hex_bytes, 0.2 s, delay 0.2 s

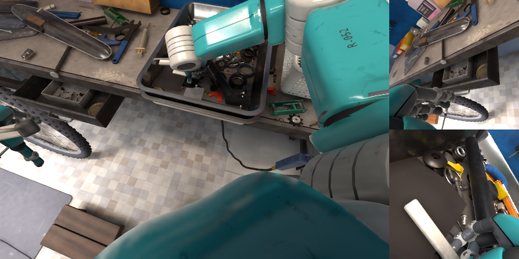R -7 336 349, 0 100 0, 28 0 96, 4, tips 11 20 72, 12 39 73, 4 29 49, -6 26 44, -14 26 39. L -241 227 104, 0 100 0, 49 0 -87, 63, tips 10 8 81, 14 -69 82, 3 -70 83, -8 -70 80, -19 -69 68. Camera 379, 0 88 48, 100 0 0

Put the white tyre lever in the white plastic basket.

807802789800800800FFF8038128088067EF8038008007EB8008007EC80B8017EC800800800800800800000800800800800800800800800800800800800800800800
